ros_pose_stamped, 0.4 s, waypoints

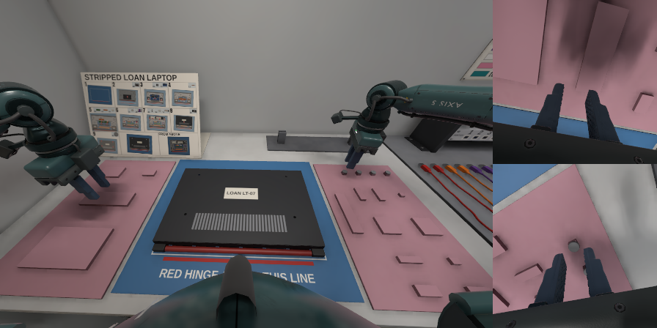R 503 -355 58, -1 0 -100, 94 -33 0, 23. L 392 351 90, 0 0 -100, 100 -7 0, 28. Base. Head -2 41. Camera 113 -3 402, 75 -3 -66, -4 -100 0
right_pose: {position: {x: 0.5029, y: -0.3549, z: 0.0577}, orientation: {x: -0.815, y: -0.579, z: 0.003, w: 0.001}}
right_gripper: {position: 0.0234}
left_pose: {position: {x: 0.3917, y: 0.3509, z: 0.0903}, orientation: {x: 0.733, y: 0.680, z: -0.002, w: 0.001}}
left_gripper: {position: 0.0283}
base: {forward: 0.0000, left: 0.0000, turn_left: 0.000}
head: {pan: -0.041, tilt: 0.719}

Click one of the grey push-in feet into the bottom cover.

right_pose: {position: {x: 0.5024, y: -0.3528, z: 0.0250}, orientation: {x: -0.815, y: -0.579, z: -0.001, w: -0.002}}
left_pose: {position: {x: 0.3916, y: 0.3508, z: 0.0900}, orientation: {x: 0.733, y: 0.680, z: -0.002, w: 0.000}}
